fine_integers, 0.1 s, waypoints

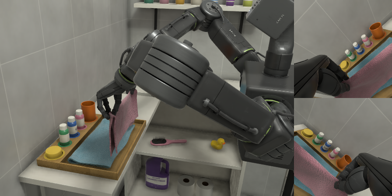R 510 -68 182, 0 0 -100, 100 7 0, 1, tips 14 29 105, 16 43 106, 3 41 104, -11 38 103, -24 40 91. L 497 122 182, 0 0 -100, -100 -7 0, 1, tips 10 -30 105, 18 -43 106, 4 -44 106, -11 -38 103, -24 -40 92. Base. Camera 181 783 538, 27 -88 -39, -95 -30 2
51033,-6773,18221,21411,22969,44,91,1423,2864,10537,1637,4283,10552,346,4146,10438,-1069,3820,10257,-2353,3959,9128,49670,12191,18164,22978,-21376,-34,68,1020,-3035,10486,1789,-4328,10566,374,-4398,10580,-1067,-3812,10257,-2362,-4025,9191,0,0,0

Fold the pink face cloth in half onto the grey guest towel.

51021,-6768,16232,21403,22971,40,0,1400,4599,9936,1633,3206,10127,350,4098,10368,-1068,3812,10255,-2338,3948,9122,49657,12199,16173,22984,-21376,-33,71,1449,-4665,9929,1697,-3586,10279,398,-3911,10385,-1059,-3860,10242,-2349,-4050,9189,-10,2,3
